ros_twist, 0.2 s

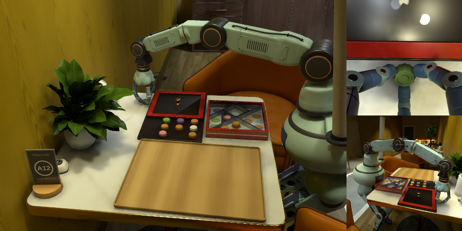R 660 -125 769, 0 0 -100, 34 94 0, 26, tips 0 -21 147, 19 11 147, -17 10 147. Base. Camera 93 1235 1538, 26 -82 -50, -96 -29 -2

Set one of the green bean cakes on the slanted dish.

twist: {linear: {x: 0.000, y: 0.000, z: 0.068}, angular: {x: 0.00, y: 0.00, z: 0.00}}
gripper: {position: 0.011}
thumb: {thumb_x: 0.000, thumb_y: 0.000, thumb_z: 0.000}
index: {index_x: 0.000, index_y: 0.000, index_z: 0.000}
middle: {middle_x: 0.006, middle_y: -0.003, middle_z: -0.001}
cmd_vel: {linear: {x: 0.000, y: 0.000}, angular: {z: 0.00}}
